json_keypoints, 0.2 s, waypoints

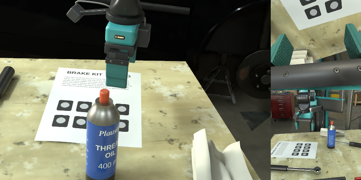R 599 207 132, 0 0 -100, 46 -89 0, 94. Camera 180 782 524, 47 -71 -53, -80 -59 8
{"arm": {"points": [599.6, 206.7, 252.5, 572.8, 257.1, 132.5, 625.7, 156.1, 132.4]}}

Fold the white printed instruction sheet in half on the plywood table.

{"arm": {"points": [644.6, 195.2, 224.4, 613.5, 243.0, 104.4, 675.0, 147.0, 104.3]}}
